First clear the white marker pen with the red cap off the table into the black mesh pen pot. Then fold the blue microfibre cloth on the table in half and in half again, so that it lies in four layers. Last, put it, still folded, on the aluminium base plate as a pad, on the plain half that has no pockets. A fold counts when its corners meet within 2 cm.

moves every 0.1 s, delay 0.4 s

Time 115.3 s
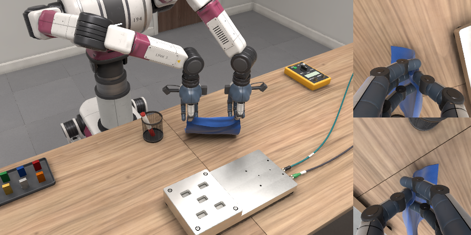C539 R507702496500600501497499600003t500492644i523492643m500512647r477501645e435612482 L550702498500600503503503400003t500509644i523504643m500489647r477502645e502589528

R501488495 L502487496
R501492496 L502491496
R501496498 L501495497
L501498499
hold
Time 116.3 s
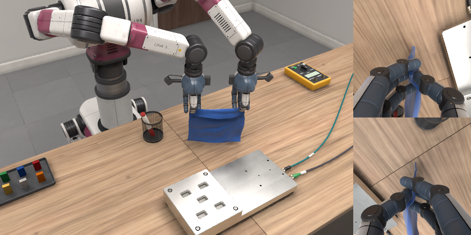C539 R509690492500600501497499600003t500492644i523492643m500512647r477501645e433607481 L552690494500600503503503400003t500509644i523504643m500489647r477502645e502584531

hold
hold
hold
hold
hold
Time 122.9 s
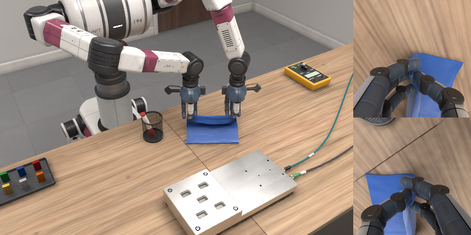C539 R508718518500600501497499600003t500492644i523492643m500512647r477501645e441632484 L551719520500600503503503400003t500509644i523504643m500489647r477502645e518590534

R500500498 L500500498
R500500496 L500500495
R500501494 L500500493
R500501492500501500500 L500500492500501500500
R500501492 L500501491
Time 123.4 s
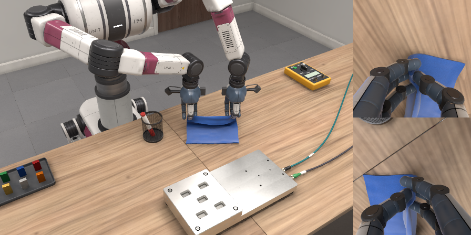C539 R508719519500600501497499600003t500492644i523492643m500512647r477501645e440635484 L551720520500600503503503400003t500509644i523504643m500489647r477502645e518591534

R500501492500501500500 L499501491500501500500
R499502492500501500500e497504496 L500501491
R499502491500501500500 L500501490499501500500
R500502491500501500500 L500501490
R500502491 L500501490500501500500
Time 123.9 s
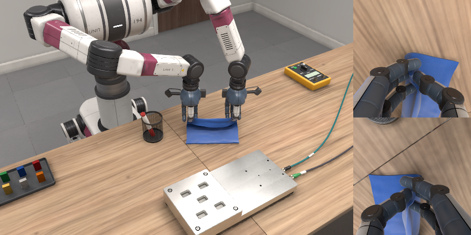C539 R508720515500600501498499600003t500492644i523492643m500512647r477501645e440635483 L551720516500600503502503400003t500509644i523504643m500489647r477502645e517592532

R500503491500501500500 L500502490
R500504490 L500503489500501500500
R500504490500501500500 L500503489
R499504490 L500503490
R499504491499501500500 L500504490
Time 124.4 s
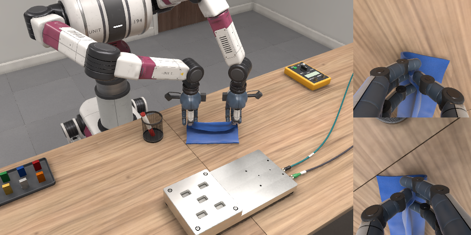C539 R508721511500600502500498600003t500492644i523492643m500512647r477501645e438636482 L550721511500600503500503400003t500509644i523504643m500489647r477502645e515594530

R500504493 L500506491500501500500
R500505496500501500500 L501506494
R500505497 L501505496
R500506498 L501506498
R500507500e500508501 L501507500
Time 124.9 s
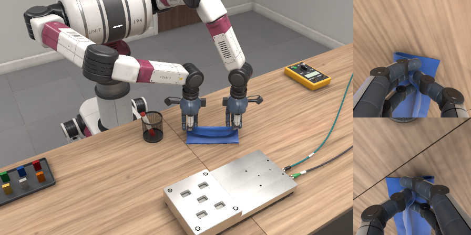C539 R507723505500600501502499600003t500492644i523492643m500512647r477501645e437637481 L550723505500600503499503400003t500509644i523504643m500489647r477502645e513598528

R500508501 L500508501
R500507502 L500507502
R500506502 L500506502
R500505501 L500504502
hold
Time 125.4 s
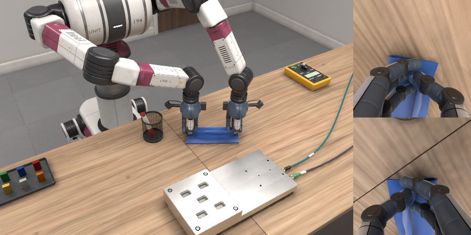C539 R507726504499600501502499600003t500492644i523492643m500512647r477501645e437639481 L551726504500600503498503400003t500509644i523504643m500489647r477502645e513601526

L500501500
hold
hold
hold
R500502500498500500500 L500501500498501500500
R500503501497500500500 L500503500497501500500
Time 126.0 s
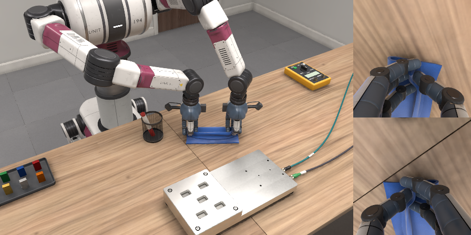C539 R508728505500600501502499600003t500492644i523492643m500512647r477500645e437641481 L550728505500600503498503400003t500509644i523504643m500489647r477502645e514603526

R500502501 L501503500498500500500
hold
L500500500
hold
hold
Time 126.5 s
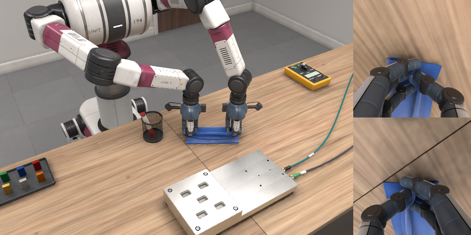C539 R508729505500600499502501600003t500492644i523492643m500512647r477500645e438641482 L550729505500600500497500400003t500509644i523504643m500489647r477502645e516602527

hold
Lt500502500
Lt500510501
Lt500513503
Lt500514503r500504498
Lt500514502m500507497
Lt500513501
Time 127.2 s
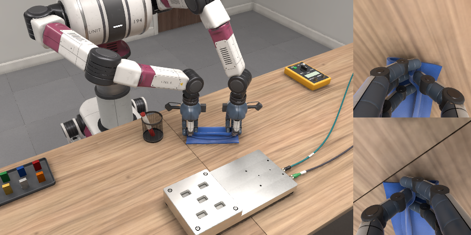C539 R508729505500600499502501600003t500492644i523492643m500512647r477500645e438641482 L550729505500600500498500400004t500511644i523504643m500490647r477503645e516602527

Rr500497499 Lt500512501
Lt500512500
Lt500512500
Lt500511499
Lt500511499
